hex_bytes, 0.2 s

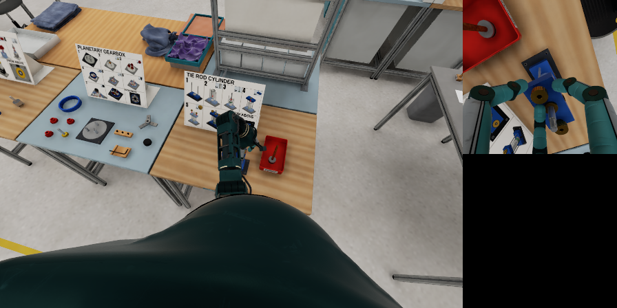R 55 759 450, 0 100 0, -95 0 -30, 41, tips 0 -29 152, 25 15 153, -25 14 152. Base. Camera 1720, 0 87 50, 100 0 0

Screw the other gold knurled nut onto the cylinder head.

8007FF80880180775CB86800800800800800800800800800800800800
